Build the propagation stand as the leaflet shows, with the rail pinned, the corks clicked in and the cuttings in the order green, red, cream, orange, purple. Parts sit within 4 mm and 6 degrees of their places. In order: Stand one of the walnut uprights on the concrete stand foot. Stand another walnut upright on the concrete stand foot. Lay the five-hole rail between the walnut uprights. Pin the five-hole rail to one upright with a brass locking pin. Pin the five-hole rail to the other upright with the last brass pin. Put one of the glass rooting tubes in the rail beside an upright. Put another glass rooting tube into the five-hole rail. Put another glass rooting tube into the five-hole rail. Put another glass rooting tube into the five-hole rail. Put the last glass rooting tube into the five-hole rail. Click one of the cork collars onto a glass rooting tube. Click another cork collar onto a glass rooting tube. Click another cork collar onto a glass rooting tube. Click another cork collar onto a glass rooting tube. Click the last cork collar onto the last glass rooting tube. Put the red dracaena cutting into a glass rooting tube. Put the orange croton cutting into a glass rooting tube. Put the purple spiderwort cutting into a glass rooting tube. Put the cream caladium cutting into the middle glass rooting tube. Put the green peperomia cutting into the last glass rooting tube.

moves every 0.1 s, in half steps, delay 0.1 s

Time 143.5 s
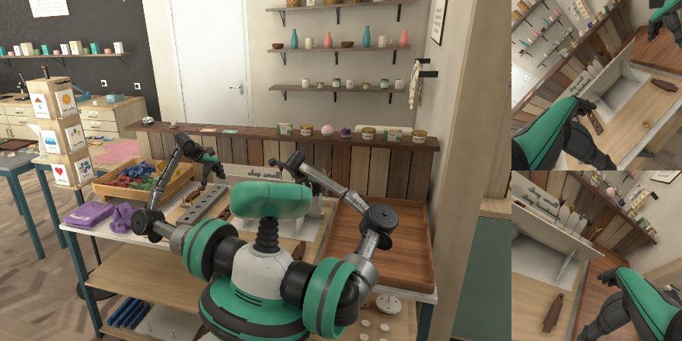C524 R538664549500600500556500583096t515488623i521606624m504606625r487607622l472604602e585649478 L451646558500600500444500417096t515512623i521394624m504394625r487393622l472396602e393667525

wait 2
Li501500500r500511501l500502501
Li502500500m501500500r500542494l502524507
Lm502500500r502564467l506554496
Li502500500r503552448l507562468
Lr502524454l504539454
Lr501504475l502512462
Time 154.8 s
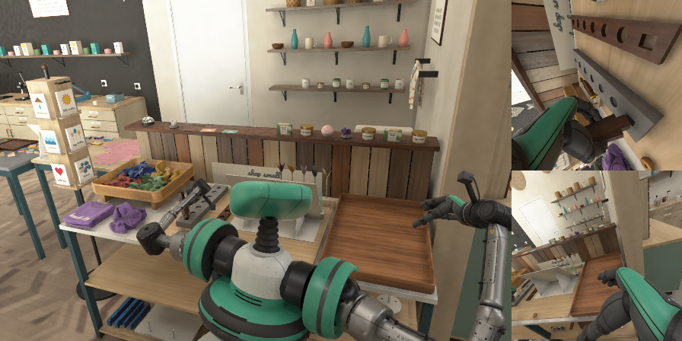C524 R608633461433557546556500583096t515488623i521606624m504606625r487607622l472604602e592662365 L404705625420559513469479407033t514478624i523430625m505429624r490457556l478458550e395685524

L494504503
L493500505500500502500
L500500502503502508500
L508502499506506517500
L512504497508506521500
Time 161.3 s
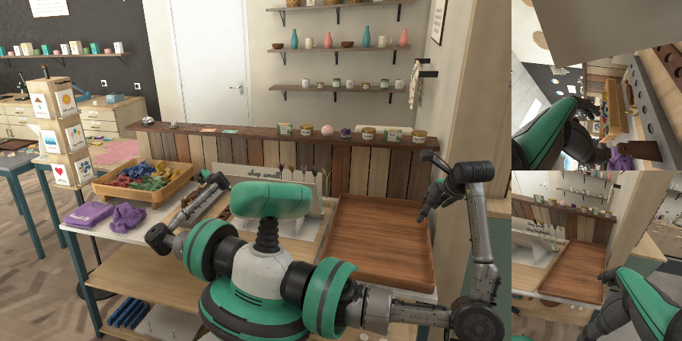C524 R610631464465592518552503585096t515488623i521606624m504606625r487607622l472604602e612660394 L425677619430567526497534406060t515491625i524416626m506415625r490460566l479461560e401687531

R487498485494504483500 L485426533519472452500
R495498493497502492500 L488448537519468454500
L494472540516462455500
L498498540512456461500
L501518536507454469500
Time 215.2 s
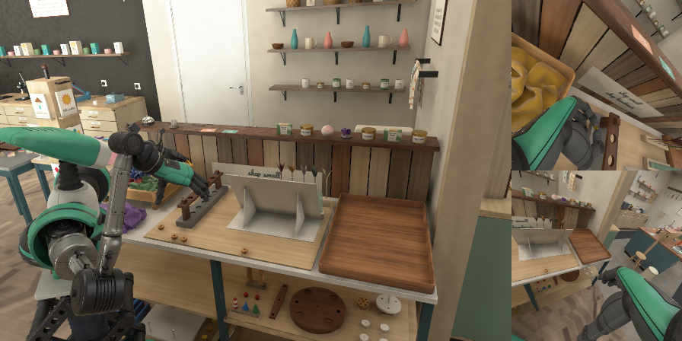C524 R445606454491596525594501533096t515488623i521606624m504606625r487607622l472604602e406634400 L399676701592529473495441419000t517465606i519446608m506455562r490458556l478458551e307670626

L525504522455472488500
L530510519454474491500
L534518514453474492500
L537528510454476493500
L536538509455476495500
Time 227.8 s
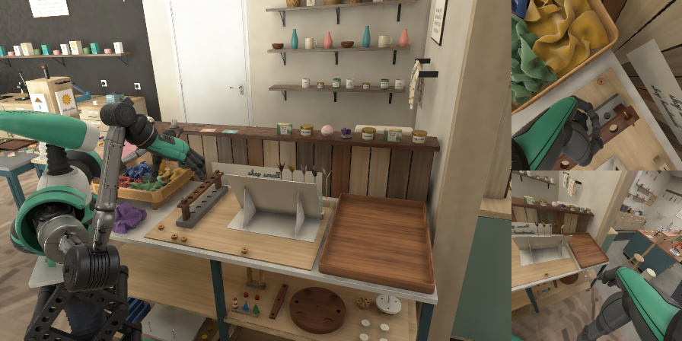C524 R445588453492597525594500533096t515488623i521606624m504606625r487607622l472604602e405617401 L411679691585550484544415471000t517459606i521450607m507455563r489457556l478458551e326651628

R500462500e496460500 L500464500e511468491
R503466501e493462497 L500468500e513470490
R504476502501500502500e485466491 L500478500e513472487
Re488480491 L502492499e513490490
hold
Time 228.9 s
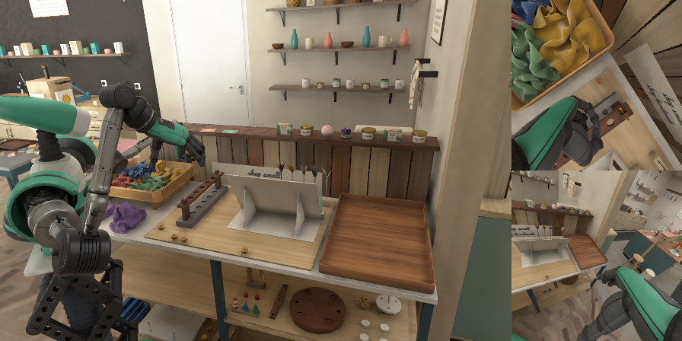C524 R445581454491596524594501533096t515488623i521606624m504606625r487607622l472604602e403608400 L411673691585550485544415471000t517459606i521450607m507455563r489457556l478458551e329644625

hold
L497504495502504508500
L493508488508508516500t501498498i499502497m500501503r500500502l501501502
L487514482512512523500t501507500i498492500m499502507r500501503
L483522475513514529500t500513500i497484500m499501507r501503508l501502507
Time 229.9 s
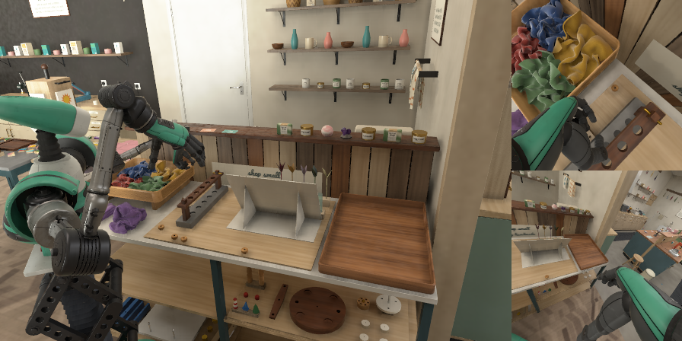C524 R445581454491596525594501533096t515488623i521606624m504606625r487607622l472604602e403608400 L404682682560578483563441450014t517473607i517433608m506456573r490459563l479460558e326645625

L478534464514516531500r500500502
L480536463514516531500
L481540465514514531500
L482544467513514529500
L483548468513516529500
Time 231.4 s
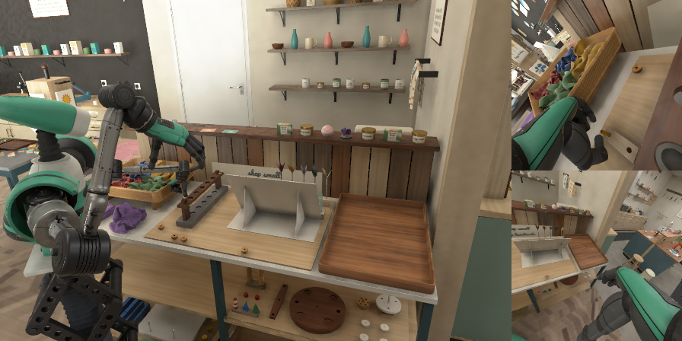C524 R445581454491596525594501533096t515488623i521606624m504606625r487607622l472604602e403608400 L392713664500600500562500421014t517473606i517432608m506456574r490460566l478460559e326654620

L493540497
L499530498
L499516498
hold
hold
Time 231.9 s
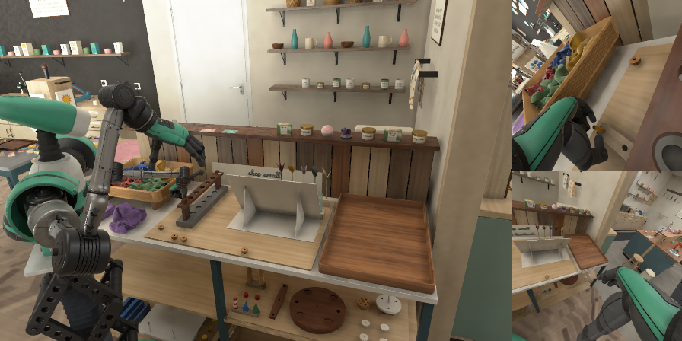C524 R445581454491596525594501533096t515488623i521606624m504606625r487607622l472604602e403608400 L391721664500600500562500421014t517473606i517432608m506456574r490460566l478460559e326656618

hold
L501500502t500497500i500503500
Lt500495500i500505500
L501500502502500499500
Li500505500
Li500505500
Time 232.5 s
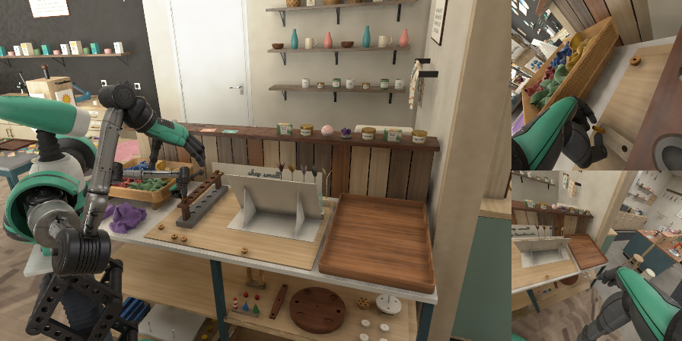C524 R445581454491596525594501533096t515488623i521606624m504606625r487607622l472604602e403608400 L391721664500600500562500421008t517469606i518436608m506456574r490460566l478460559e327656618

Lt500499500i500505500
Lt501498500i501505500
Lt501497500i501505500
Lt500496500i501505500
Li501505500
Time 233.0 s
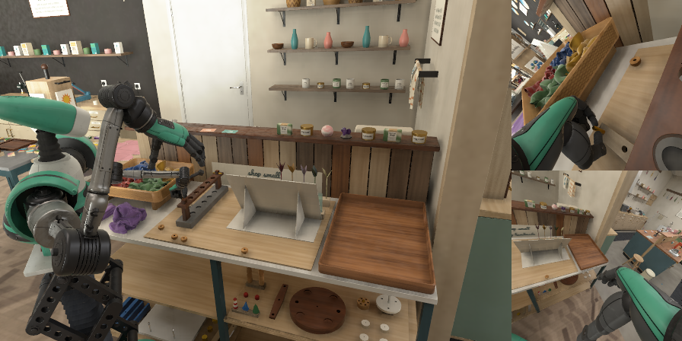C524 R445581454491596525594501533096t515488623i521606624m504606625r487607622l472604602e403608400 L391721664500600500562500421001t518466607i519444608m506456574r490460566l478460559e327656618

Lt500499500i500501500
Lt500500498i500502498r500500499
Lt500497497i500504497m500500497r500500497l501500498
Lt501496497i501505497
Lt501495498i501505498m500500497r500500497l501500497
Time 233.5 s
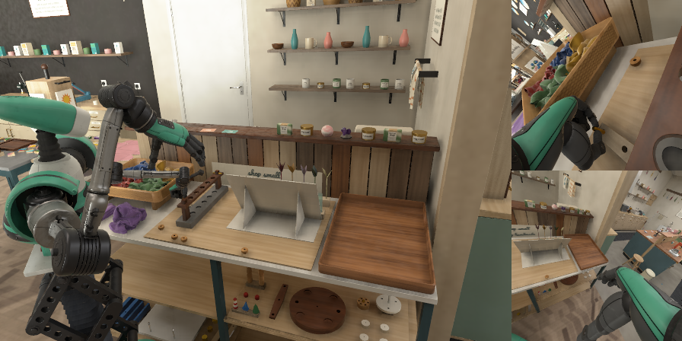C524 R445581454491596525594501533096t515488623i521606624m504606625r487607622l472604602e403608400 L391721664500600500562500421000t517465606i519446607m506456573r490460565l479460558e327656618

Lm500500497r500500497
Lt500495498m500500497l501500498
Lm500500497r500500497l500500498
Lm500500497l500500498
L500496500
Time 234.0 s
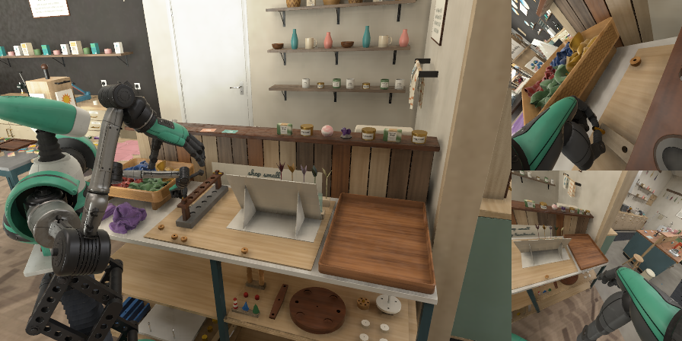C524 R445581454491596525594501533096t515488623i521606624m504606625r487607622l472604602e403608400 L391721664500600501562500421000t518465606i519446608m506456569r490460561l479460555e327656618

L502476499i501505497m500500497r500499497l500499498
L501456497499498498500e492482514
L500448496493496493500m500500497l500499498
L495446491487496487500
L487448482481492477500t501495498i500506497m500499498r500499499l500499498
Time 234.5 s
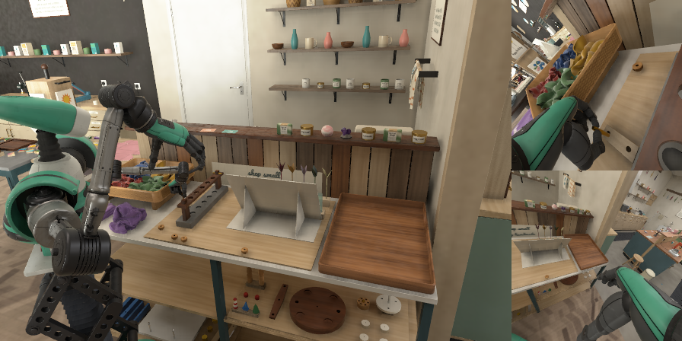C524 R445581454491596525594501533096t515488623i521606624m504606625r487607622l472604602e403608400 L391714664503600499563497422000t517465606i520446608m506456565r490459558l478459552e324653621

L480452472476488468500
L477456463470486462500
L477460455466484455500r499499499
L480466449465484454500
L482470448463484455500
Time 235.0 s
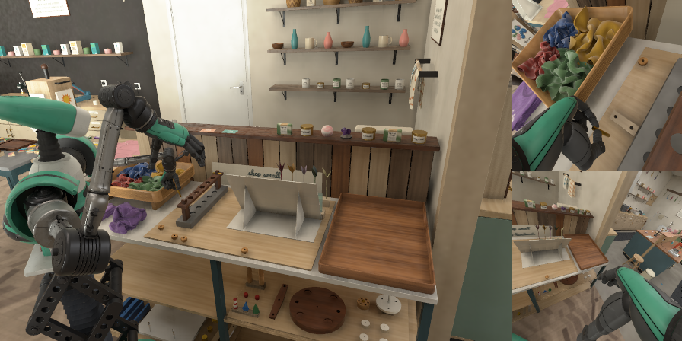C524 R445581454491596525594501533096t515488623i521606624m504606625r487607622l472604602e403608400 L388701654535591479564460434000t518465606i519446608m506455563r490458556l478458551e306647623

L480474449463484455500
L479478450463482455500
L480482449465482454500
L482486448465484454500
L486492447466484455500
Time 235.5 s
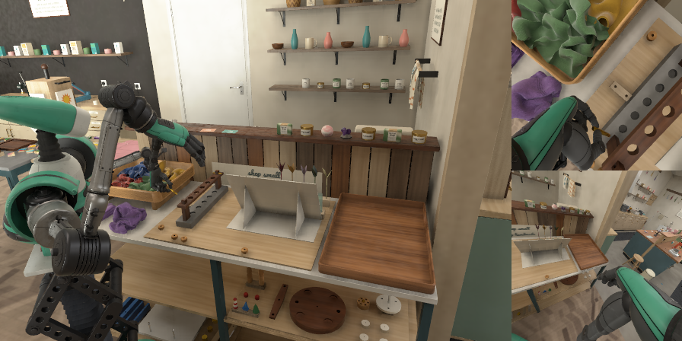C524 R445581454491596525594501533096t515488623i521606624m504606625r487607622l472604602e403608400 L384692638576553462542415467000t518465606i519446608m506455563r490457556l478458551e285662602

L494500448467484457500
L502508454473486463500
L509514461477490470500
L515520472483494480500
L523526481490496487500
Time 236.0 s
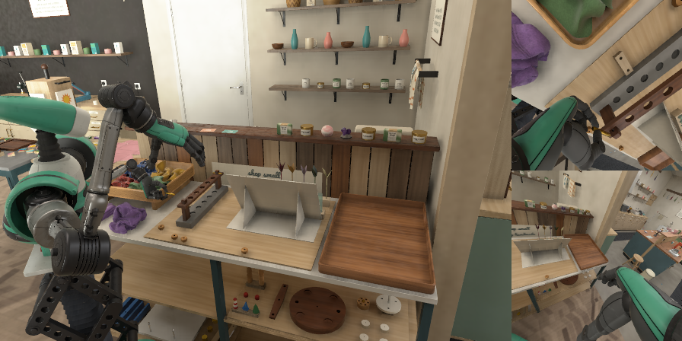C524 R445581454491596525594501533096t515488623i521606624m504606625r487607622l472604602e403608400 L385692625592513464512401495000t518465606i519446608m506455563r490457556l478458551e282672582

L526528489
L524524493
L513514494
hold
hold
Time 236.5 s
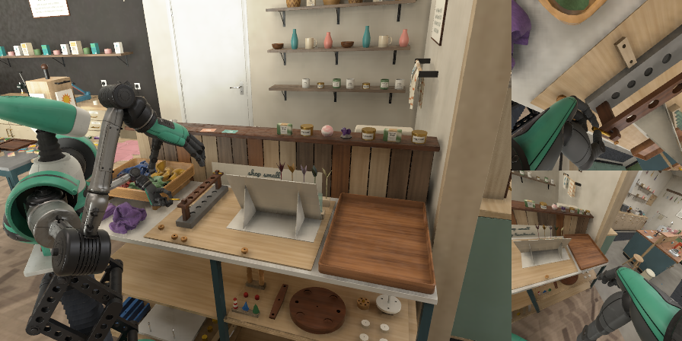C524 R445581454491596525594501533096t515488623i521606624m504606625r487607622l472604602e403608400 L390698623593509465508400498000t518465606i519446608m506455563r490457556l478458551e285674581

hold
L500502500501502502500
L504504502502504508500
L508504502504508510500
L509504499504508510500
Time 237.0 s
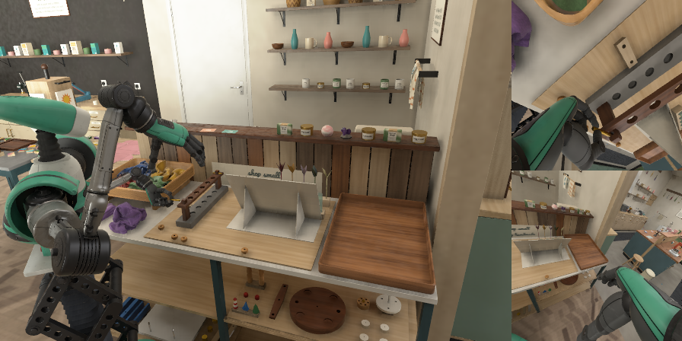C524 R445581454491596525594501533096t515488623i521606624m504606625r487607622l472604602e403608400 L391698623591513462512401495000t518465606i519446608m506455563r490457556l478458551e286674584

L508506498500504504500
L511504498499500498500
L511502498500500496500
L508502498500500496500
L504502500498500497500
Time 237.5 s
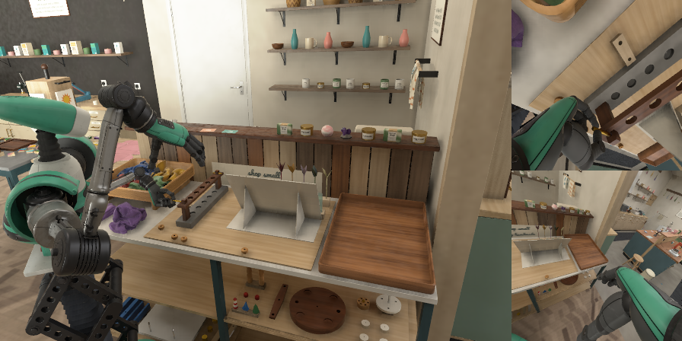C524 R445581454491596525594501533096t515488623i521606624m504606625r487607622l472604602e403608400 L394700622591513460512401495000t518465606i519446608m506455563r490457556l478458551e288674585

L502502503498500497500
L501500506
L503500505499500498500
L502500503
L502500503
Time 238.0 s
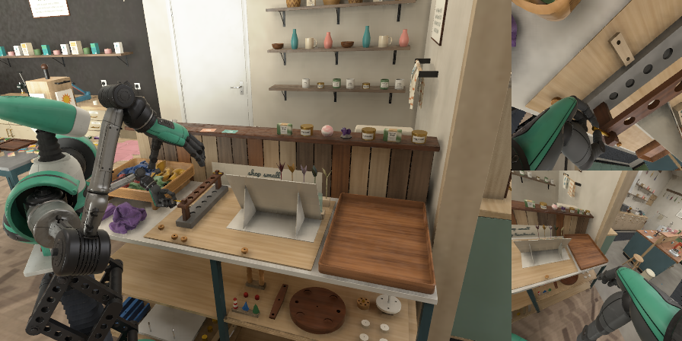C524 R445581454491596525594501533096t515488623i521606624m504606625r487607622l472604602e403608400 L394700623591510460510401497000t518465606i519446608m506455563r490457556l478458551e289675585

L502500503
L503500501501500497500
L502500499500500496500
L501500494
L503500493499500498500
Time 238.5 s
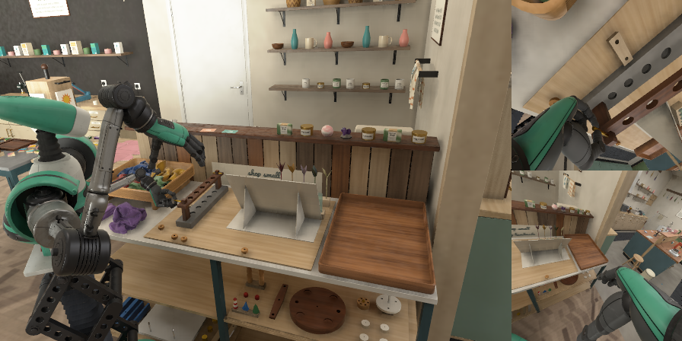C524 R445581454491596525594501533096t515488623i521606624m504606625r487607622l472604602e403608400 L395700623591509460508400497000t518465606i519446608m506455563r490457556l478458551e289675584

L506502494499500498500
L509502495499500498500
L511500495
L511498495
L511498495
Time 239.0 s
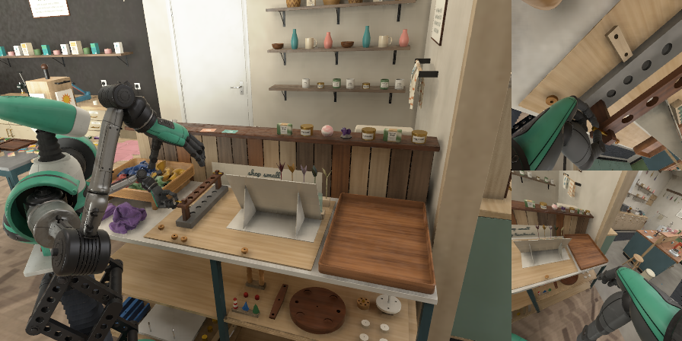C524 R445581454491596525594501533096t515488623i521606624m504606625r487607622l472604602e403608400 L397700622591507460507400497000t518465606i519447608m506455563r490457556l478458551e290676584

L511498495
L511498495
hold
L502500499t501495499i502506496r500499500
hold
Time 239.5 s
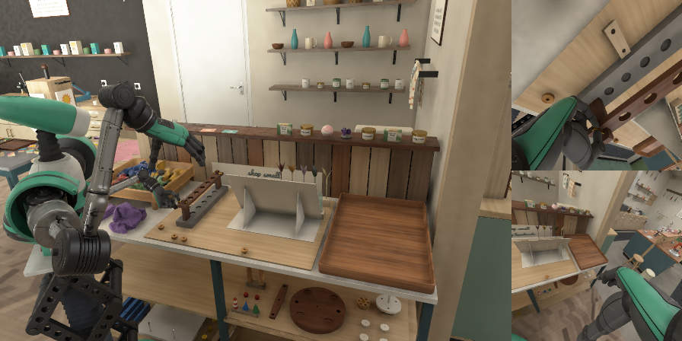C524 R445581454491596525594501533096t515488623i521606624m504606625r487607622l472604602e403608400 L399700621591507460507400497000t518465606i519446608m506455563r490457556l478458551e292676585

hold
Lt501496498i500506496
Lt500499499i499503498
Lt500501500i499500500
Lt500501500i500499500
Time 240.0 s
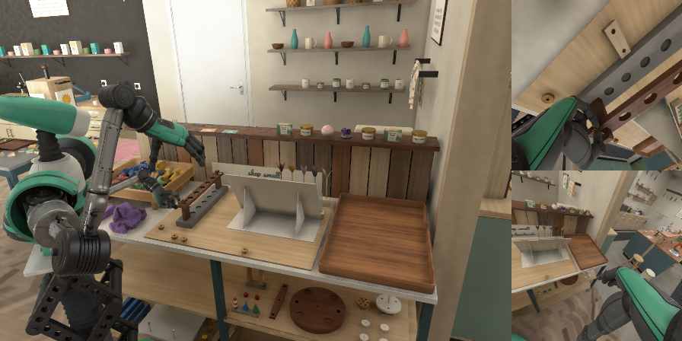C524 R445581454491596525594501533096t515488623i521606624m504606625r487607622l472604602e403608400 L399700621591507460507400497000t518466606i519447608m506455563r490457556l478458551e292676585

Lt500502500i500498500
Lt500503501i500497500
Lt500505500i500494500m500500501r500501500
Li499491500m500501505r500500503l500501501
Lt500501500i499493500m500502507r500502506l501502505
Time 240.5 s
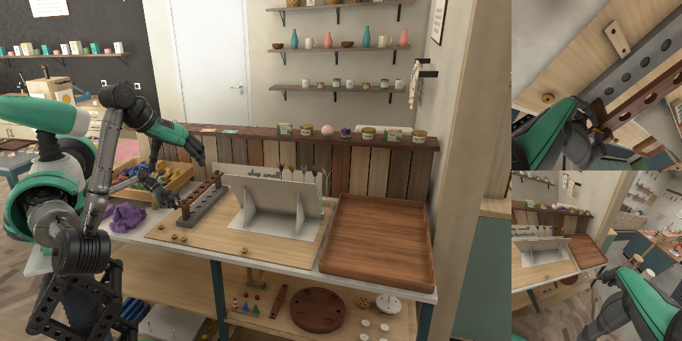C524 R445581454491596525594501533096t515488623i521606624m504606625r487607622l472604602e403608400 L399700621591507460507400497008t518470607i519440608m506455564r490457557l478458551e292676584

Lt500499500m500502508r500501504l500502504
Lm500500506r500502506l501501506
L490498504i499500500m500499504
L481498507r500502503l501500504
L476498507m500500502r500500502l500500502
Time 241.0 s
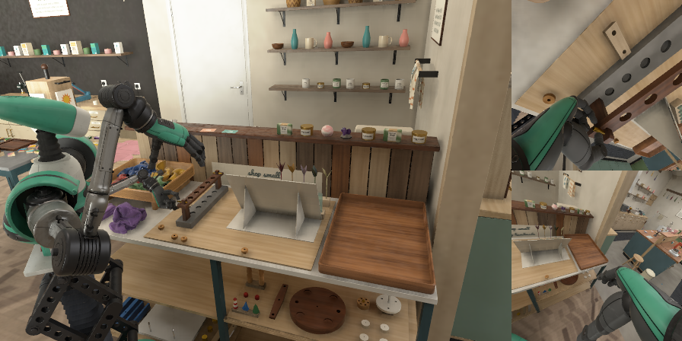C524 R445581454491596525594501533096t515488623i521606624m504606625r487607622l472604602e403608400 L397700622591508460507400497009t518470607i518436608m506456573r490460565l479461558e290676584

L476498507m500500501
L484498505
L495498503
hold
hold
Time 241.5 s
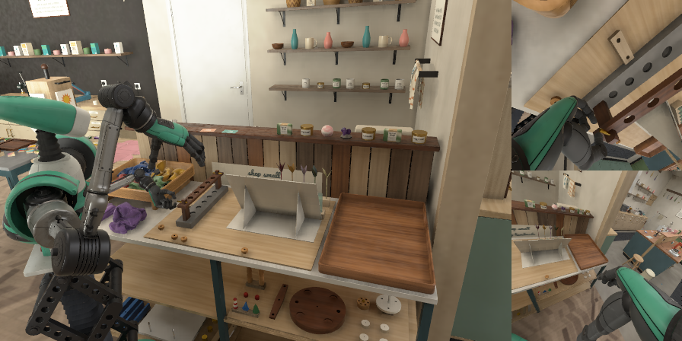C524 R445581454491596525594501533096t515488623i521606624m504606625r487607622l472604602e403608400 L394700623591507460507400497008t518470607i518436608m506457574r490460566l478461559e289675584

L500500500t500499500i500502500
Lt500495500i501505500
Li501505500
Li501505500
Li501505500
Li500505500
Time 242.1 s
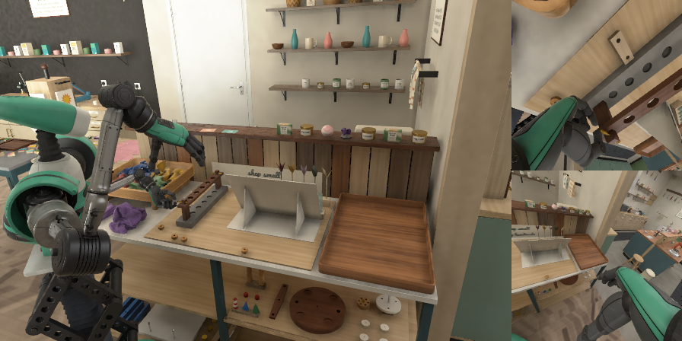C524 R445581454491596525594501533096t515488623i521606624m504606625r487607622l472604602e403608400 L394700623591507460507400497000t518465607i519442608m506456574r490460566l478461559e289675584

Lt500499500i500505500
Lt500498500i500505500
Lt500497500
Lt500496499
Lt500496499i500501499
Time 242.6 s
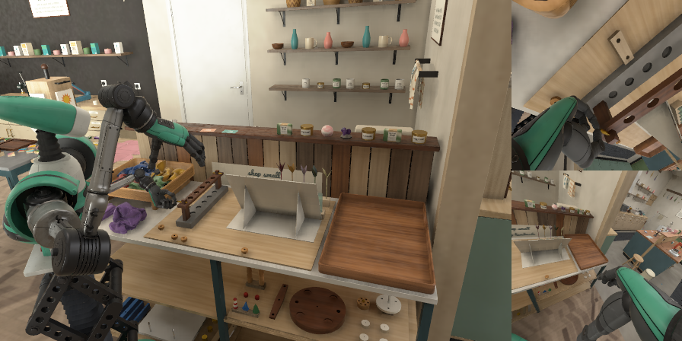C524 R445581454491596525594501533096t515488623i521606624m504606625r487607622l472604602e403608400 L394700623591507460507400497000t518462607i519448609m506456574r490460566l478461559e289675584

L503500498t500496500
L506500499t500498500i500501499
L508498498t500499499i501504498
L508498498t500496497i501506497m500500497r500500497l501500498
L510500496t501493495i502509495
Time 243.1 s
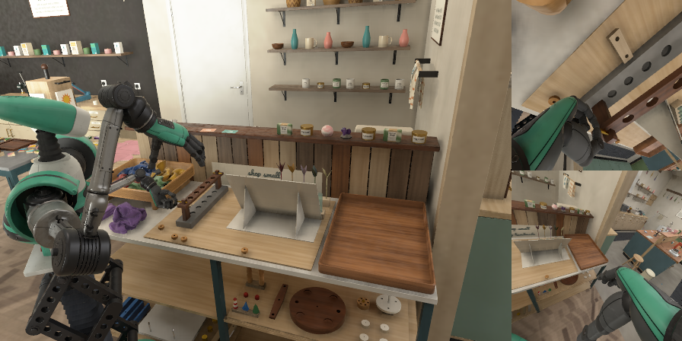C524 R445581454491596525594501533096t515488623i521606624m504606625r487607622l472604602e403608400 L395700622591507460507400497000t518460607i519449608m506456574r490460566l478461559e289675584

L509500495m500500497r500500497l501500497
L507500496m500500497r500500497l501500498
L507500496t501492496m500500497l501500498
L509500495m500500497r500500497l500500498
L510500496m500500497r500500497l500500498
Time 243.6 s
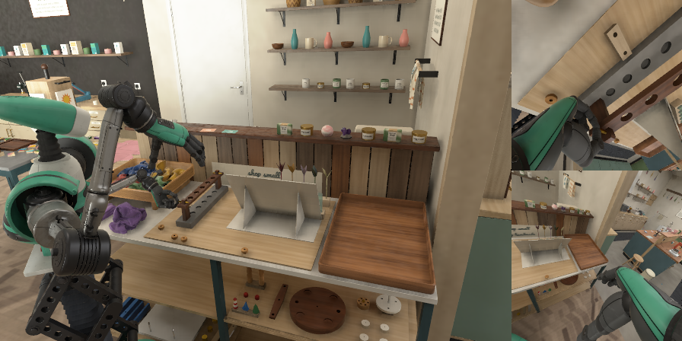C524 R445581454491596525594501533096t515488623i521606624m504606625r487607622l472604602e403608400 L398700621591507460507400497000t517460606i519450607m507456568r490460561l479460555e291676584

L506500499m500500497l500500498
Lm500500497r500499497l500499498
Lm500500497l500499498
hold
Lm500499498r500499499l500499499
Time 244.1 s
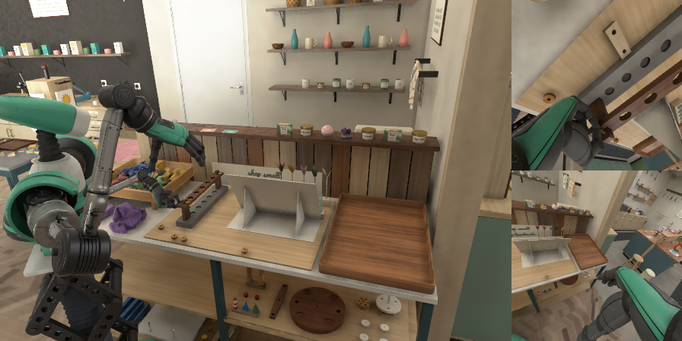C524 R445581454491596525594501533096t515488623i521606624m504606625r487607622l472604602e403608400 L399700621591507460507400497000t517460606i519450607m507456564r490459557l478459552e291676584

Ll500499499
Lr500499499l500499499
Lr499499499
Lr499498499
hold
L492498502r500499500
L475494508
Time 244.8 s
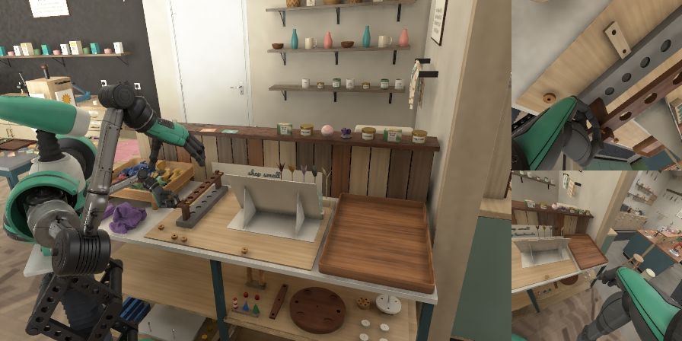C524 R445581454491596525594501533096t515488623i521606624m504606625r487607622l472604602e403608400 L399700621591507460507400497000t517460606i519450607m507455563r490457556l478458551e291676584

L459486518
L450476526504504500500
L461460529510510501500
L490436525518518503500
L521418522525522503500
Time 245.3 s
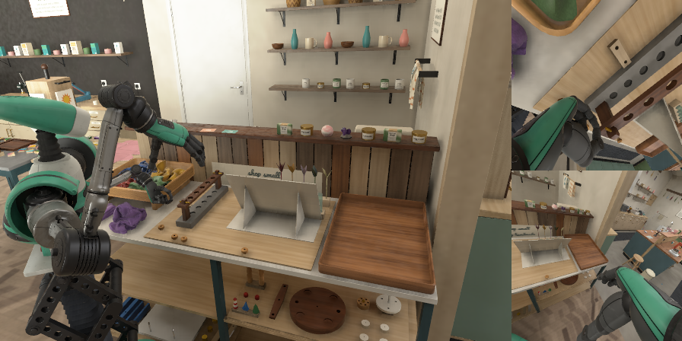C524 R445581454491596525594501533096t515488623i521606624m504606625r487607622l472604602e403608400 L388693626589510456508401492000t517460606i519450607m507455563r490457556l478458551e286672589

L544412518526524505500
L556412515526524505500
L561412512525524503500
L564412508525524503500
L565412507525524503500
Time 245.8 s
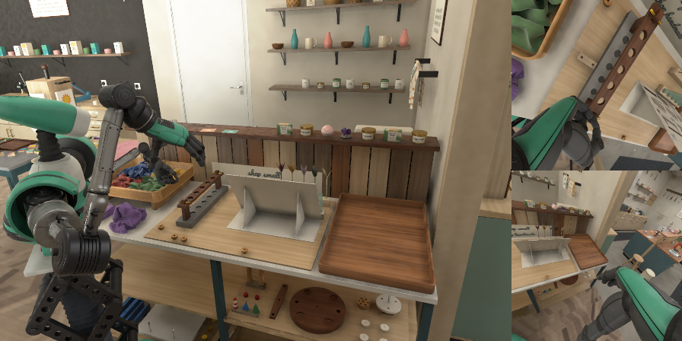C524 R445581454491596525594501533096t515488623i521606624m504606625r487607622l472604602e403608400 L400672630578525443507405468000t517460606i519450607m507455563r490457556l478458551e295664607

L564414505525524503500
L561416504527524502500
L554426504525522503500
L540444504520518502500
L524466501514512501500
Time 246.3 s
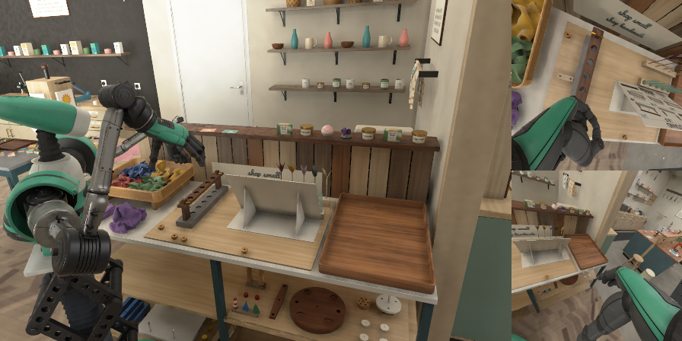C524 R445581454491597524594501533096t515488623i521606624m504606625r487607622l472604602e403608400 L417648632561545435500418443000t517460606i519450607m507455563r490457556l478458551e314641627

L510486501
L502496499
hold
hold
hold
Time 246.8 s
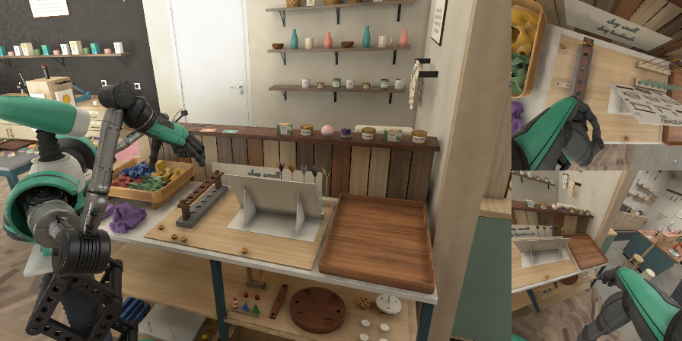C524 R445581454491596525594501533096t515488623i521606624m504606625r487607622l472604602e403608400 L419646632559548435498420440000t517460606i519450607m507455563r490457556l478458551e316640628

hold
L502500499
L502500499
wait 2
B501498501
B506489503
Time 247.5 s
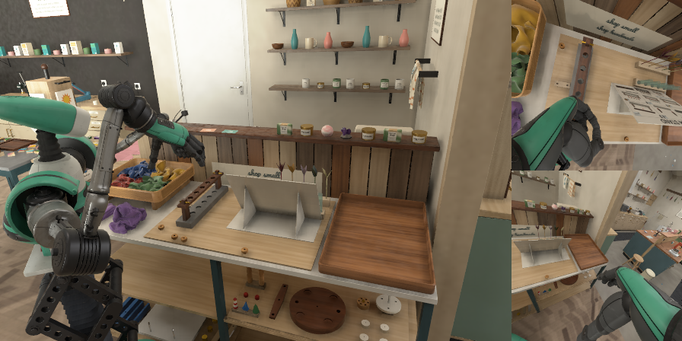C524 R445581454491596525594501533096t515488623i521606624m504606625r487607622l472604602e403608400 L419646632559548435498420440000t517460606i519450607m507455563r490457556l478458551e316640627

R501500497 B513477506
B520465509
B524456510
B526452511
B526455511
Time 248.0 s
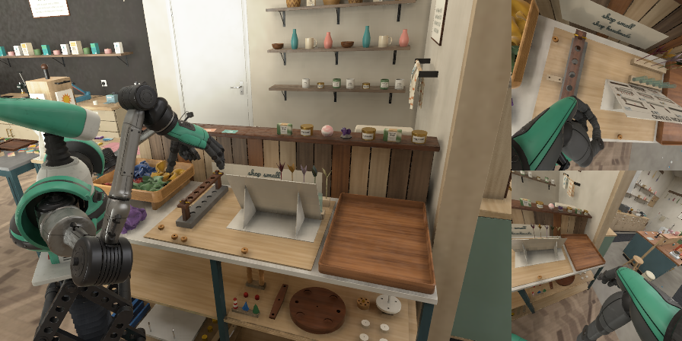C524 R461581444490597524593501536096t515488623i521606624m504606625r487607622l472604602e418608391 L430646621560548436500420440000t517460606i519450607m507455563r490457556l478458551e325640616

B523461510
B516472508
B508485504
B505493502
B510490503
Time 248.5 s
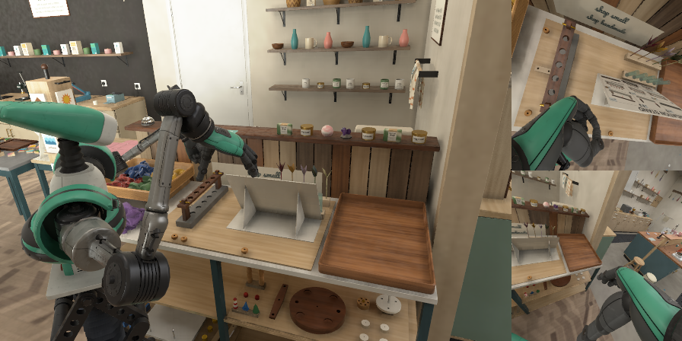C524 R477581435489596524592501538096t515488623i521606624m504606625r487607622l472604602e438608380 L441646612562548438502420440000t517460606i519450607m507455563r490457556l478458551e338640602

B519482506
B527474508
B532469510
B534467511
B533469511
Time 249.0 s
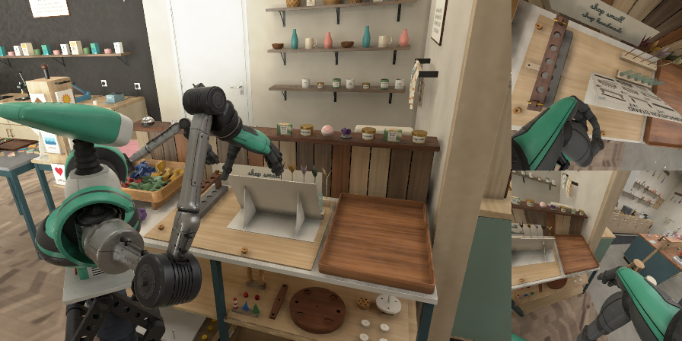C524 R495581432488596524591501541096t515488623i521606624m504606625r487607622l472604602e454608376 L454646607564548440504420440000t517460606i519450607m507455563r490457556l478458551e349640596

B530473509
B523478507
B515485505
B507493503
B507493502
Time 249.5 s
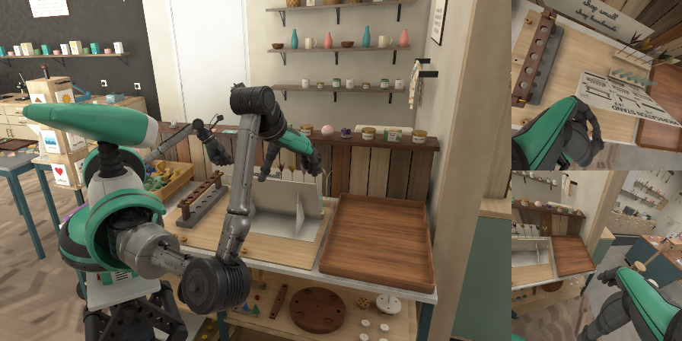C524 R513582430487596523590501543096t515488623i521606624m504606625r487607622l472604602e476608372 L467646604565548442505420440000t517460606i519450607m507455563r490457556l478458551e364640588

B514485505
B523475508
B530468510
B534464511
B534464511
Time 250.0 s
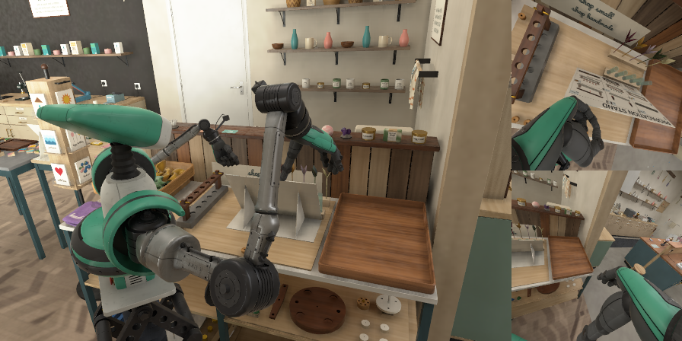C524 R531581427487596523589501546096t515488623i521606624m504606625r487607622l472604602e497608368 L480646599567548444507420440000t517460606i519450607m507455563r490457556l478458551e378640580

B530468511
B524474509
B516483506
B508492502
B506496501
